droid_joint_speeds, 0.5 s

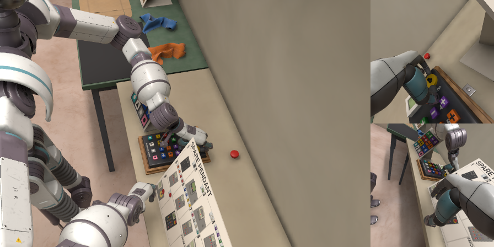R joints 31 90 -73 134 49 -16 3, 310 -293 877, 4 5 -100, 58 81 6, 70, tips 21 13 153, 30 103 155, 6 104 155. L joints 63 27 -94 106 15 -77 74, 571 -42 819, 7 16 -99, -97 25 -3, 24, tips 25 -28 133, 25 -88 136, 8 -56 79. Torso joints 569. Base. Camera 275 -1005 2094, 17 65 -74, 97 -24 1

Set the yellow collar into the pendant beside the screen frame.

[0.00, 0.00, 0.00, 0.00, 0.00, 0.00, 0.00, 0.41, 0.000, 0.000, 0.000, 0.000, 0.000, 0.000, 0.000, 0.000, 0.000, 0.00, 0.00, 0.00, 0.00, 0.00, 0.00, 0.00, 0.71, -0.002, 0.013, 0.006, -0.004, -0.016, 0.004, 0.000, 0.001, 0.021, 0.000, 0.000, 0.000, 0.000]
